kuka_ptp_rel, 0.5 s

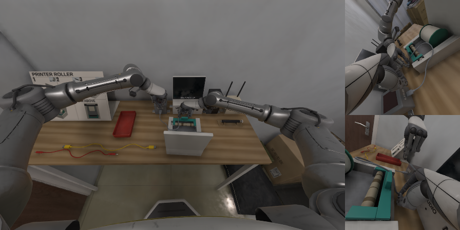R joints 51 51 -62 100 99 -37 -20, 618 -88 881, -13 34 -93, 44 86 25, 4, tips 16 35 135, 17 65 137, 7 47 80, -11 43 72. L joints 69 46 -66 102 93 -56 -29, 633 42 974, 9 0 -100, 4 100 0, 0, tips 18 -46 134, 18 -55 136, 7 -48 68, -11 -47 60. Torso joints 756. Base. Head -3 48. Camera 135 -4 1452, 67 -3 -75, -5 -100 0

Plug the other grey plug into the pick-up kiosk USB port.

R: PTP_REL {A1 0.00, A2 0.03, A3 -0.01, A4 0.05, A5 -0.03, A6 0.02, A7 0.04}
R: GRIP(0.0)
R: SET_thumb({thumb_x 0.3, thumb_y 9.1, thumb_z -2.9})
R: SET_index({index_x 0.5, index_y -7.9, index_z -3.2})
R: SET_middle({middle_x 0.1, middle_y 0.2, middle_z -5.7})
R: SET_ring({ring_x -0.2, ring_y 0.6, ring_z -5.7})
L: PTP_REL {A1 0.00, A2 0.02, A3 0.00, A4 0.06, A5 -0.03, A6 0.01, A7 0.04}
